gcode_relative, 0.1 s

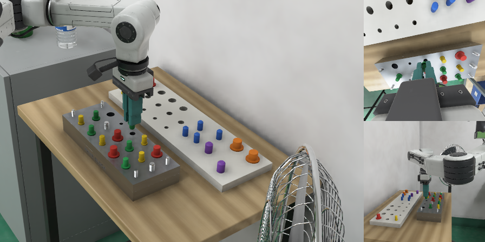R 690 23 888, 0 0 -100, 0 -100 0, 11. Base. Camera 120 -882 1560, 52 66 -54, 80 -59 5

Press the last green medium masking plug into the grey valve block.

G91 G1 X-0.4 Y-0.5 Z-1.7 A0.0 B0.0 C0.0 S0.0
